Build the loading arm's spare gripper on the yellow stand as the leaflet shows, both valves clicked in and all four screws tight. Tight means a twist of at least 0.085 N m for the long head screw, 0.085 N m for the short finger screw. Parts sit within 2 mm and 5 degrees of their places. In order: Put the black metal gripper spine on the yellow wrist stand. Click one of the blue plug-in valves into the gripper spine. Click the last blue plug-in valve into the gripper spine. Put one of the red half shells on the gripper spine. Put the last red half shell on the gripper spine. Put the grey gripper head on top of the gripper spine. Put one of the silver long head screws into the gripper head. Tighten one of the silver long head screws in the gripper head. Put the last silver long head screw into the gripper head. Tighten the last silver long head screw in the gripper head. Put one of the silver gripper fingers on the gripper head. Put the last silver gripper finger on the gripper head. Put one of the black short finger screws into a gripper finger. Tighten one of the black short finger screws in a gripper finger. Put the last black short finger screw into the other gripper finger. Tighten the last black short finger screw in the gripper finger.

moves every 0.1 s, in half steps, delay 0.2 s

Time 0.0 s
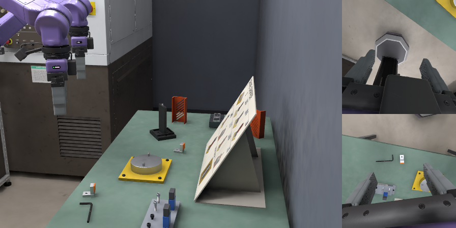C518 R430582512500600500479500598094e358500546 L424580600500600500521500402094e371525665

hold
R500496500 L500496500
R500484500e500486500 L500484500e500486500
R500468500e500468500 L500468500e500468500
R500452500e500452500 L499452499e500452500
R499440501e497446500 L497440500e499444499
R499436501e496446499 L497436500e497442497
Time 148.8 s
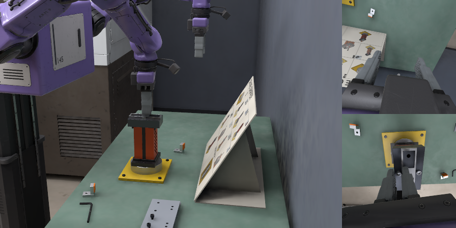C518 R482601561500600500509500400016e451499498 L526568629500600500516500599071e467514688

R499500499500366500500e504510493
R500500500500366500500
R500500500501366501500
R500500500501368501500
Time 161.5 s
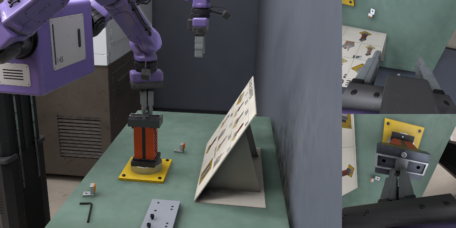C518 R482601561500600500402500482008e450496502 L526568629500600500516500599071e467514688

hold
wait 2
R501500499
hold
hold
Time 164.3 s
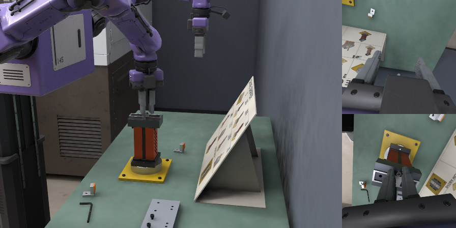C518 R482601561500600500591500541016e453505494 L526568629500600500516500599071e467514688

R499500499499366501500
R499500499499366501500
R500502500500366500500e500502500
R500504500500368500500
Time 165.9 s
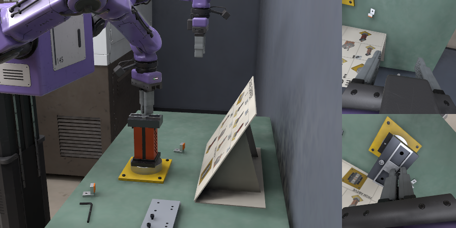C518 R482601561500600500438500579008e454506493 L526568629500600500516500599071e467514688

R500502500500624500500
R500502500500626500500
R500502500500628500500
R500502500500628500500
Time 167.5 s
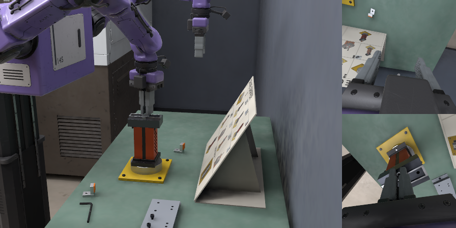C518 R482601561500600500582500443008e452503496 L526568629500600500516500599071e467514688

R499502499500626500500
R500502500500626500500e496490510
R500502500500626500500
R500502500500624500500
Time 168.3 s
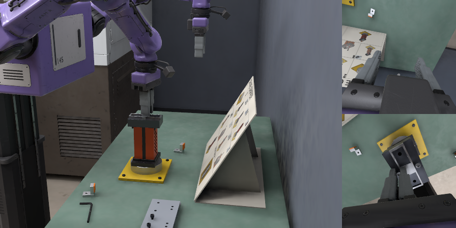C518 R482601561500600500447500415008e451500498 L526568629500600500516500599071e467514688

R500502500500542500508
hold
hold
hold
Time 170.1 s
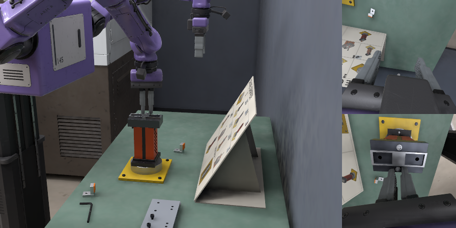C518 R482602564500600500400500492013e451498503 L526568629500600500516500599071e467514688

hold
R501500499501504499500
R501500499501518499500
R504500498500534500500e498492509
R504500498500546500500
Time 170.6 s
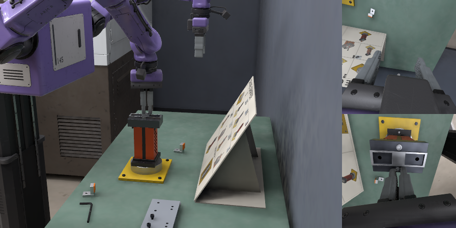C518 R482602564500600500400500493009e451498503 L526568629500600500516500599071e467514688

R504500498500550500500
R504500498500552500500
R504500498500550500500
R503500497500536500500
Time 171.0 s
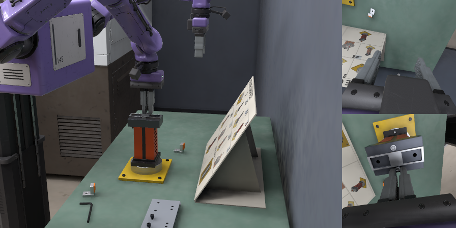C518 R483602564500600500402500519009e451496504 L526568629500600500516500599071e467514688

R501500499500518500510
R500500500500506500504
R500500500
hold
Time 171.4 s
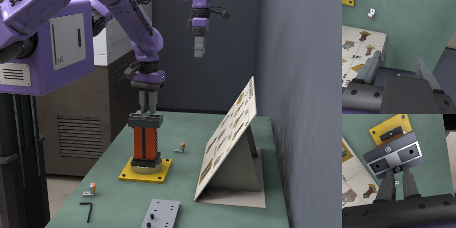C518 R483602564500600500407500538019e450496505 L526568629500600500516500599071e467514688

hold
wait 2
R497500500500472500500
R494500500500446500500
R492500500500428500500
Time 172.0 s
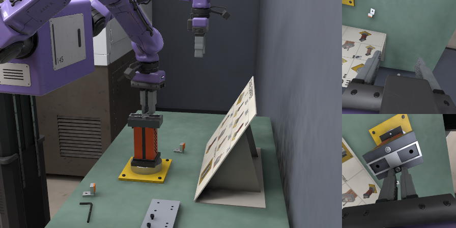C518 R483602564500600500408500538013e451496505 L526568629500600500516500599071e467514688

R493500499500428500500
R496500499500450500500
R497500500500474500487
hold
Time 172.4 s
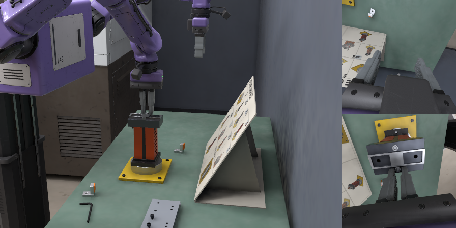C518 R482602564500600500400500503013e451497503 L526568629500600500516500599071e467514688

hold
hold
R500500500500502500500
R501500501500518500500
R503500500500534500500e496492510
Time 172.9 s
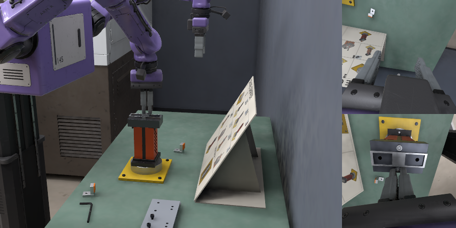C518 R482602564500600500400500492008e451498503 L526568629500600500516500599071e467514688

R506500500500548500500
R506500500500552500500
R504500498500554500500
R504500498500550500500
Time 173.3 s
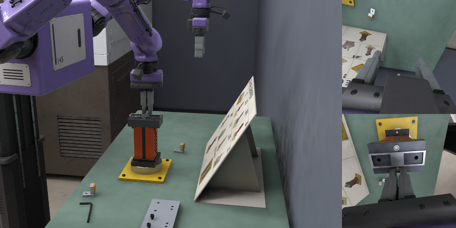C518 R482602564500600500400500507008e451497504 L526568629500600500516500599071e467514688

R504500498500536500500
R501500499500518500510
R500500500500506500505
hold
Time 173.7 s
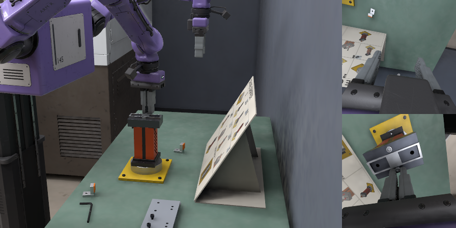C518 R483602564500600500406500535008e451496505 L526568629500600500516500599071e467514688

hold
hold
hold
hold
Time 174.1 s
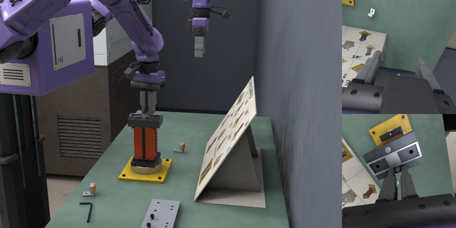C518 R483602564500600500408500538013e451496505 L526568629500600500516500599071e467514688

hold
R498474496
R495450487
R480444457500494500500
R462462423500490500500
R448496396500482500500
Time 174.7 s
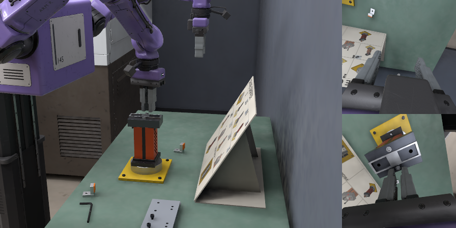C518 R483598563500600500407500538013e449494504 L527568629500600500516500599071e467514688

R443524384500476500519e449486419
R443548384499470501500
R446560389499466501500
R447570395499466501500
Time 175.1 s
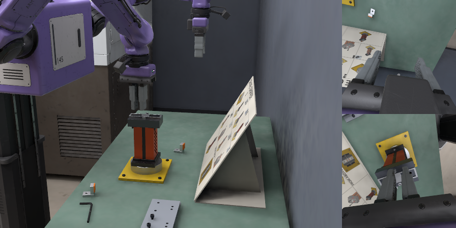C518 R475595548500600501404500529031e440490490 L526568629500600500516500599071e467514688

R448578399499466501500
R451588405499468501500
R456594414499472499500
R464596430499478499500
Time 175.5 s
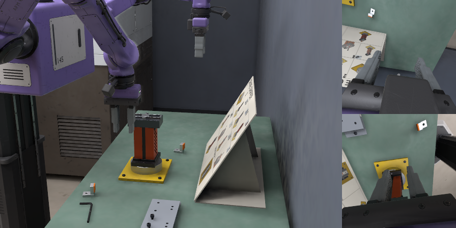C518 R466607529500600501400500509032e435492479 L526568629500600500516500599071e467514688

R472590445499484499500e534536501
R481576461499490501500e537536507
R487560475
R494536489500498500500
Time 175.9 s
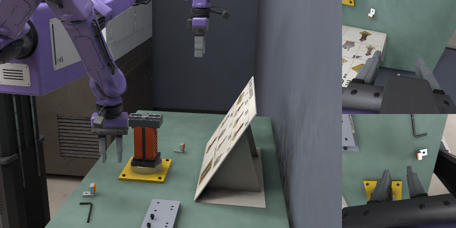C518 R460623516500600500400500495032e438498475 L526568629500600500516500599071e467514688

R497516494
hold
hold
hold
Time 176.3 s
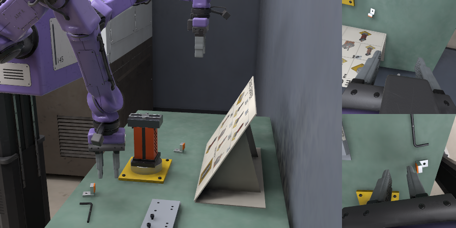C518 R458631513500600500400500492032e442502476 L526568629500600500516500599071e467514688

B499500500
B491500500
B477500500
B468500500
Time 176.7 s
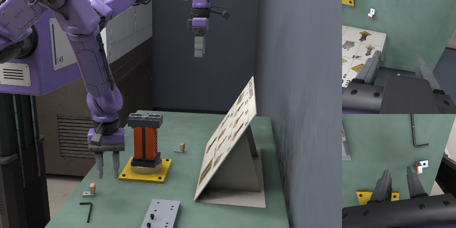C518 R458631513500600500400500492032e442502476 L526568629500600500516500599071e467514689

R489496503 B469500500
B481500500
hold
hold
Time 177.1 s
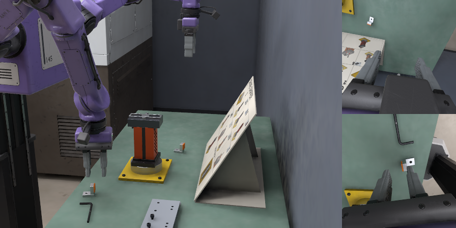C518 R447631516500600500400500492032e431502479 L515567632500600500516500599071e457514691

hold
hold
hold
hold
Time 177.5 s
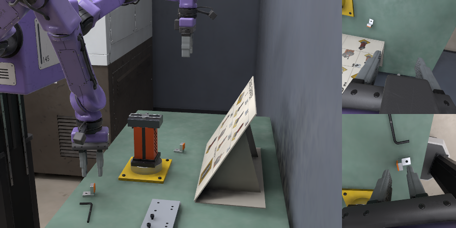C518 R447632516499600500400499492032e430502480 L516569632499600500516500599071e455514692

hold
hold
hold
hold
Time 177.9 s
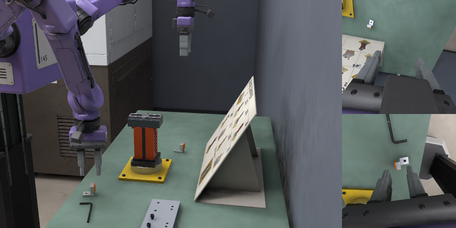C518 R445631516500600500400500492032e430502480 L514567632500600500516500599071e455514692

hold
hold
R500508500
R500514500
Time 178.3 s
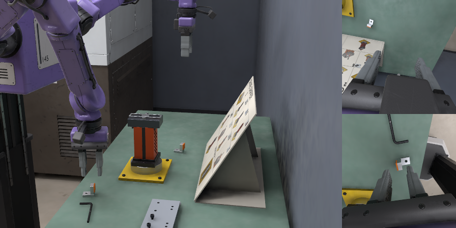C518 R446631516500600500400500492032e430502479 L514568632500600500516500599071e455514692

hold
hold
hold
hold
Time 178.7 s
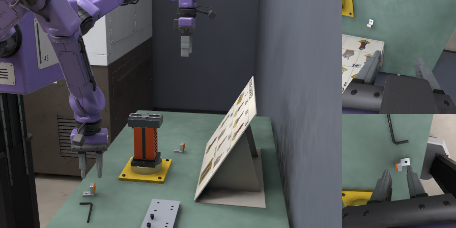C518 R446633516500600500400500492032e431504480 L514568632500600500516500599071e455514692

R500502500
hold
hold
R501514499
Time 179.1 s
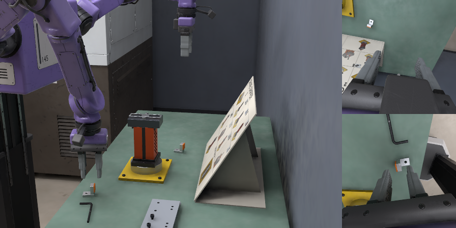C518 R446633516500600500400500492032e431504480 L514568632500600500516500599071e455514692

R501528499499498499500
R501542499e520544493
R500546500e516554482
R500542500e509554476
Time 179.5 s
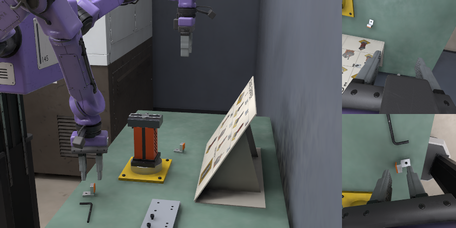C518 R446635516500600500400500492032e432506480 L514568632500600500516500599071e455514692

R499534499e503544476
R500520500
hold
hold
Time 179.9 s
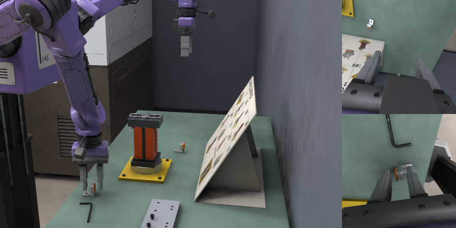C518 R446643516500600500400500491032e434514477 L514568632500600500516500599071e455514692

hold
hold
R499500499500500500468
hold
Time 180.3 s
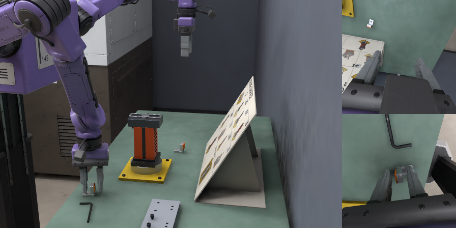C518 R446644516500600500400500491032e434516476 L514568632500600500516500599071e455514692

hold
hold
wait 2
R501474501
R503446503
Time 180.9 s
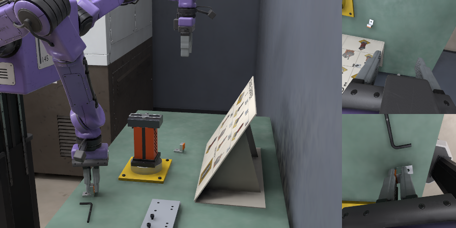C518 R446644516500600500400500491012e434516476 L514568632500600500516500599071e455514692

R511414512500502500500
R520396526500504500500
R530390541500508500500
R538390553500510500500e470440518
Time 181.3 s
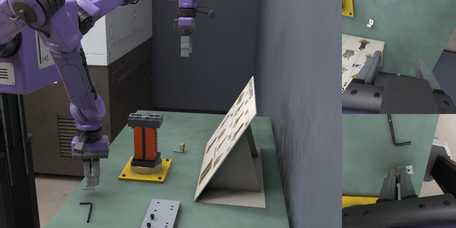C518 R447636516501600500400501492012e431510475 L514568632500600500516500599071e455514692

R546396563500514503500e480452522
R550400570501514501500
R553404572501516501500
R556406575500516500500
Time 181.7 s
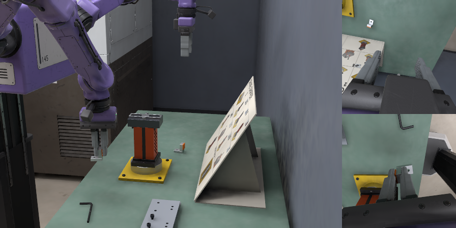C518 R453617525501600499400501497012e425498478 L514568632500600500516500599071e455514692

R558410576500516500500
R559414581500516500500
R562420583500514500500
R564434585500512500500
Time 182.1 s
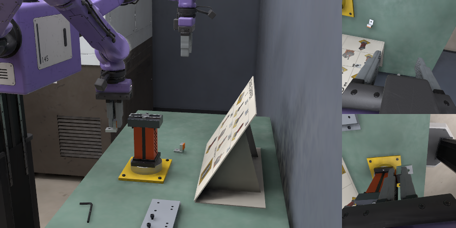C518 R462601537501600499400501507012e425493483 L514568632500600500516500599071e455514692

R558466579503508500500
R547500564
R530528541501502499500
R515538519
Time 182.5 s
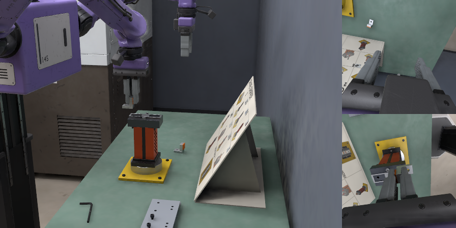C518 R473589552500600499401500515012e430492493 L514568632500600500516500599071e455514692

R504530504
R499516499
hold
hold
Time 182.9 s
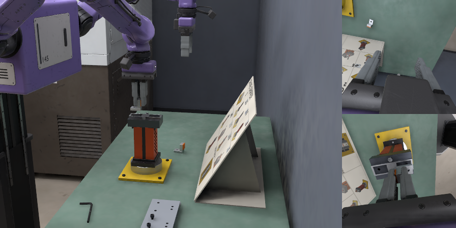C518 R477594557500600499401501516012e436496498 L514568632500600500516500599071e455514692

hold
R503504500503500500500
R503508500504500501500
R501510499
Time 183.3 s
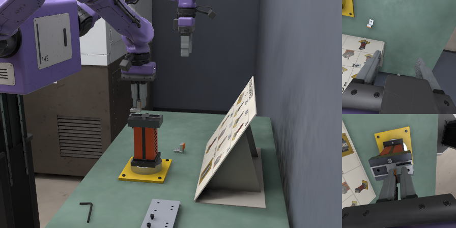C518 R477594557501600499401501516012e436496498 L514568632500600500516500599071e455514692

R501510499
hold
hold
hold
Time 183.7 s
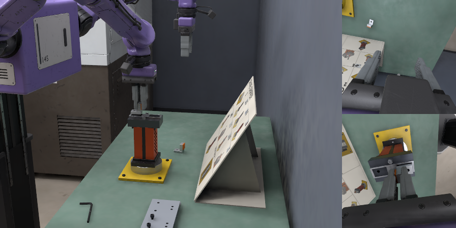C518 R478596557500600501401500516012e436497497 L514568632500600500516500599071e455514692

hold
R497502500
R497504500
R497508500
R500510500
R500510500
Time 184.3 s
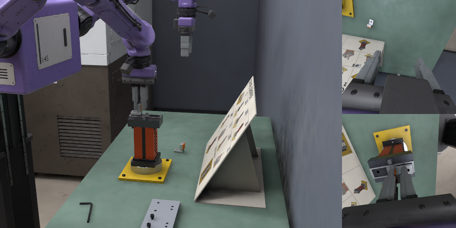C518 R477597557500600501401500516012e436497497 L514568632500600500516500599071e455514692

R500508500
R500506500
hold
hold
